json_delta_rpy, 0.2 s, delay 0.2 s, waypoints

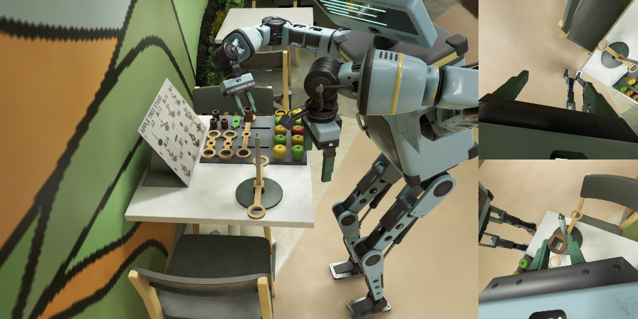R 501 -120 1049, -21 63 -75, 95 31 -1, 33. L 435 350 1177, 0 0 -100, 0 -100 0, 110. Base. Camera 726 1023 1749, -12 -78 -61, -98 20 -5

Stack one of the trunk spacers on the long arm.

{"right": {"position": {"x": -2.6, "y": 27.3, "z": 4.5}, "rotation": {"roll": 0.1, "pitch": 0.0, "yaw": 3.4}, "grip": 0.20}, "left": {"position": {"x": -0.6, "y": -0.2, "z": -0.5}}, "base": {"forward": -0.1, "left": -0.1, "turn_left": 0.0}}
